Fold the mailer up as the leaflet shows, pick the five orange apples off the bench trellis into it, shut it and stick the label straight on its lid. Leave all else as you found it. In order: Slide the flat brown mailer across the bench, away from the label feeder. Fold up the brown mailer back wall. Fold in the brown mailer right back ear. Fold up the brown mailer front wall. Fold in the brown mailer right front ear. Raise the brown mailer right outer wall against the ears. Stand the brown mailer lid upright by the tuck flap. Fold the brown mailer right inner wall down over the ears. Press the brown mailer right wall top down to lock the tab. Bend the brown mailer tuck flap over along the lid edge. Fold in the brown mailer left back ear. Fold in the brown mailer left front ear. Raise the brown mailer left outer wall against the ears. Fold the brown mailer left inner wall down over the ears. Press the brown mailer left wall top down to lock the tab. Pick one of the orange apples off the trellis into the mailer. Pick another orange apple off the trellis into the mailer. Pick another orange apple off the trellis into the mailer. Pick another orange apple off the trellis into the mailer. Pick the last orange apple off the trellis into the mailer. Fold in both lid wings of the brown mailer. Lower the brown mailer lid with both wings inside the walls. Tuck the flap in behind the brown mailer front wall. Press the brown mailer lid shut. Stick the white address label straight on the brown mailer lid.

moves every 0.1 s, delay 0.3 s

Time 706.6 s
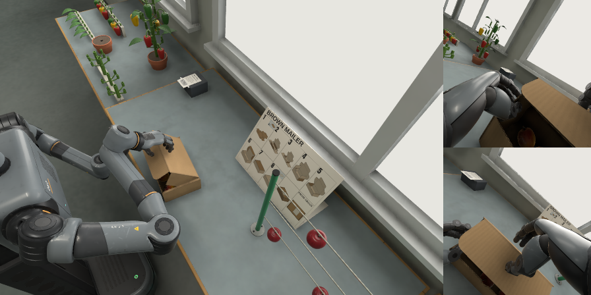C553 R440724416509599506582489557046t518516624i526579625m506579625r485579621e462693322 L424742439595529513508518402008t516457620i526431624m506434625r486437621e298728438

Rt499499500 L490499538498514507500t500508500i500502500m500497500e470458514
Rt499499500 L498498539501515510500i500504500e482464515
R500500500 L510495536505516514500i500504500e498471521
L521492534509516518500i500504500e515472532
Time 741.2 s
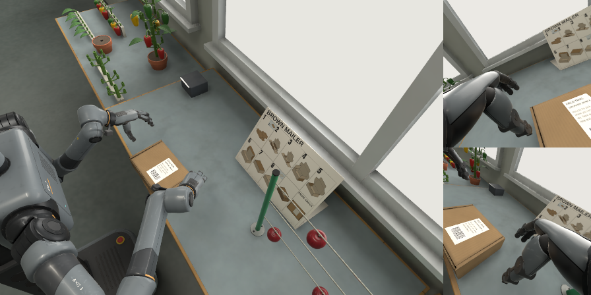C553 R472730377481596518548493588080t516498624i528594625m506595625r483595621e447673260 L420723442531595503434524429080t517501624i528405625m506405625r483405621e329747404

hold
hold
hold
hold
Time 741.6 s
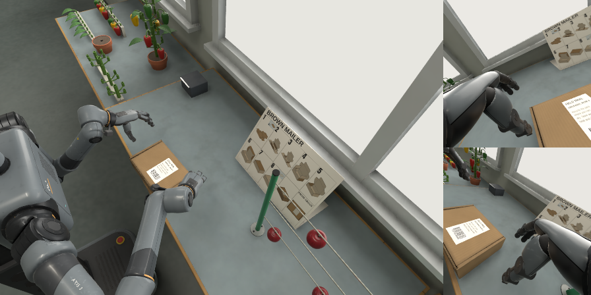C553 R472730376481596518548493588080t516498624i528594625m506595625r483595621e447672260 L420723442531595503434524429080t517501624i528405625m506405625r483405621e329747404

hold
hold
hold
hold
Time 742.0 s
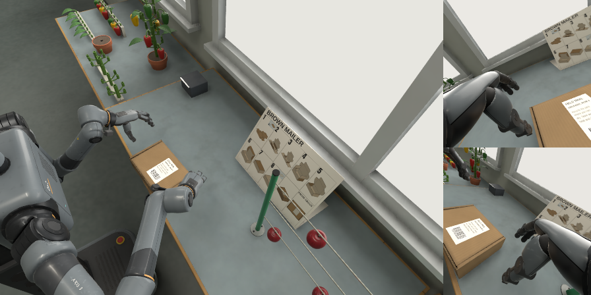C553 R472730377481596518548493588080t516498624i528594625m506595625r483595621e447672260 L420723442531595503434524429080t517501624i528405625m506405625r483405621e329747404

hold
hold
hold
hold
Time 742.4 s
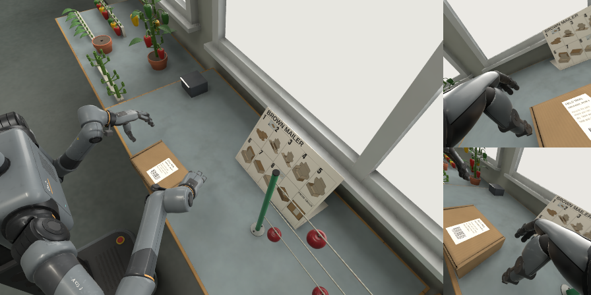C553 R472730376481596518548493588080t516498624i528594625m506595625r483595621e447672260 L420723442531595503434524429080t517501624i528405625m506405625r483405621e329747404

done
